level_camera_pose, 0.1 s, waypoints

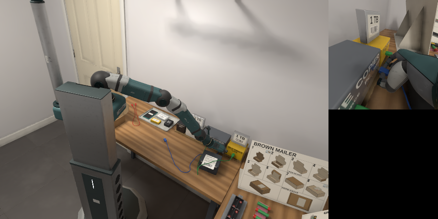R 447 973 1024, 34 83 45, 81 -1 -58, 4, tips 16 34 106, 19 61 107, 6 45 63. Base. Camera 1005, 3 54 84, 100 -6 0
R612743506534583545581499442004t500500500i500500500m500500500 B500500500

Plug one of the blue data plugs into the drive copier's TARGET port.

R613743508534583544581498442000t504515492i502486492m500498502 B500500501
